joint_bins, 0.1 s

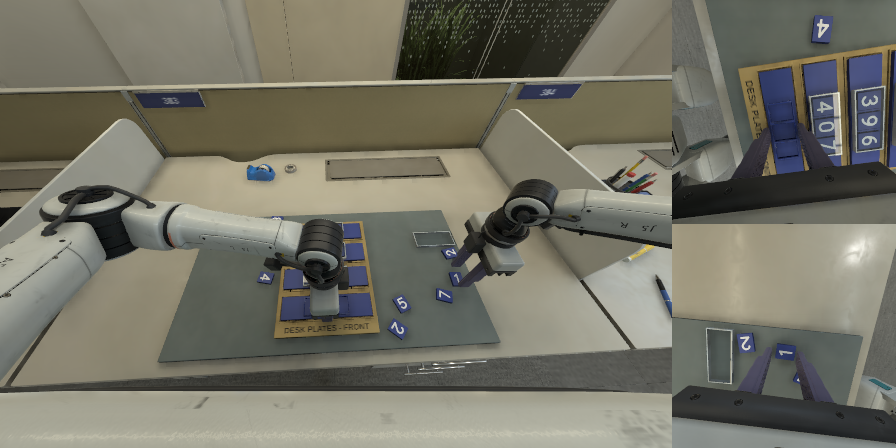R joints 91 63 -117 110 -99 66 -42, 398 -319 47, 0 0 -100, -100 0 0, 45. L joints 71 18 -97 112 -112 85 9, 320 22 42, 0 0 -100, 100 5 0, 50. Torso joints 363. Base. Head 0 52. Camera 145 0 575, 61 0 -79, 0 -100 0

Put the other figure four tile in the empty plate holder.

128 128 128 128 128 128 128 89 129 128 129 129 129 129 128 117 128 128 128 128 128 128
